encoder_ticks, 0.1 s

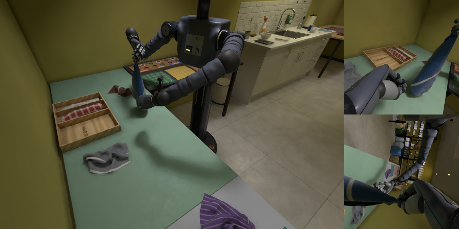R joints 5 49 16 138 95 -68 -83, 424 -202 375, 80 28 -53, -28 96 9, 0, tips 14 45 124, 20 52 126, 4 48 125, -12 47 122, -28 49 110. L joints 92 21 -127 79 4 34 138, 505 -49 198, -57 -50 -65, -67 75 1, 0, tips 14 -46 123, 22 -52 126, 4 -50 125, -12 -50 122, -27 -53 109. Torso joints 785. Base. Camera 1059 566 732, -63 -48 -61, -62 78 2
2105,2610,2230,3615,3134,1279,1100,0,14,45,124,20,52,126,4,48,125,-12,47,122,-28,49,110,3099,2288,606,2941,2094,2433,3614,0,14,-46,123,22,-52,126,4,-50,125,-12,-50,122,-27,-53,109,785,0,0,2048

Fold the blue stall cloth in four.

2107,2611,2229,3614,3135,1279,1100,0,17,63,116,19,37,120,5,44,122,-12,48,122,-28,49,110,3099,2289,606,2942,2095,2433,3613,0,17,-64,115,20,-40,121,4,-45,122,-12,-50,122,-27,-53,109,785,0,0,2048
